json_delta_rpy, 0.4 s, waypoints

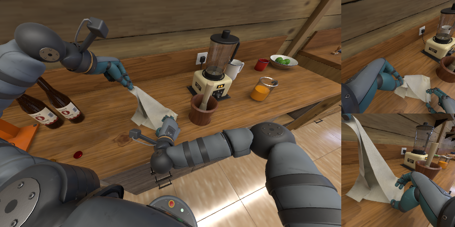R 369 197 59, 34 52 -78, 94 -16 30, 40, tips 15 19 124, 24 74 125, 6 74 125, -10 40 66, -21 39 60. L 373 318 242, 21 -37 -91, -87 -50 0, 0, tips 15 -39 125, 16 -52 126, 6 -45 63, -10 -43 56, -22 -42 51. Camera 124 37 489, 59 28 -76, 43 -90 0

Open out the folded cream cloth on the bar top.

{"right": {"position": {"x": -0.2, "y": 0.1, "z": 0.0}, "thumb": {"thumb_x": 0.2, "thumb_y": -0.1, "thumb_z": 0.0}, "index": {"index_x": 0.0, "index_y": 0.8, "index_z": 0.0}, "middle": {"middle_x": 0.0, "middle_y": 0.1, "middle_z": 0.0}, "ring": {"ring_x": 0.0, "ring_y": 0.0, "ring_z": 0.5}, "little": {"little_x": 0.6, "little_y": 0.1, "little_z": 0.0}}, "left": {"position": {"x": -0.2, "y": -0.5, "z": 2.3}, "thumb": {"thumb_x": 0.9, "thumb_y": -15.2, "thumb_z": -5.3}, "index": {"index_x": 2.1, "index_y": 13.8, "index_z": -4.7}, "middle": {"middle_x": 0.0, "middle_y": 0.0, "middle_z": -0.1}, "ring": {"ring_x": -0.1, "ring_y": -0.2, "ring_z": -0.3}, "little": {"little_x": 0.4, "little_y": 0.0, "little_z": 0.0}}}
